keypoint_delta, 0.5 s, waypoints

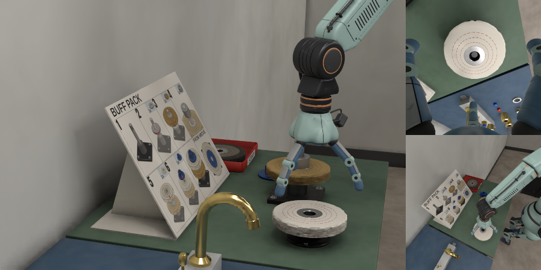R 219 458 1273, -1 100 0, 24 0 -97, 142, tips 0 -94 139, 81 47 139, -81 47 140. Base. Camera 580, 0 27 96, 100 -1 0

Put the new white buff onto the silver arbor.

R503567497496499499504499501t500499500i500500500m500500500 B500500500
